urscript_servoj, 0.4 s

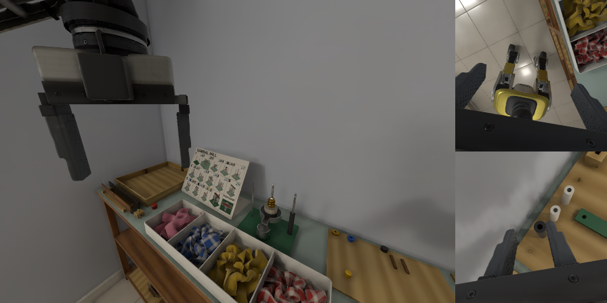R joints 94 103 -105 59 -120 61 66, 180 -853 1003, -8 -61 -79, -99 12 0, 38. L joints 124 15 -73 85 -57 115 -98, 340 31 1315, 0 0 -100, 0 -100 0, 110. Torso joints 471. Base. Camera 129 -28 1389, 91 -28 -30, -29 -96 0
servoj([1.6410, 1.7902, -1.8290, 1.0346, -2.0882, 1.0590, 1.1434]) # right
rq_move(168) # right
servoj([2.1574, 0.2676, -1.2745, 1.4839, -0.9867, 2.0126, -1.7025]) # left
rq_move(0) # left
set_torso([0.471])
set_base([0.000, 0.000, 0.0000])

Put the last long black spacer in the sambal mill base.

servoj([1.6309, 1.7665, -1.8605, 0.9388, -2.0429, 1.0048, 1.1051]) # right
set_base([0.000, 0.000, -0.0003])
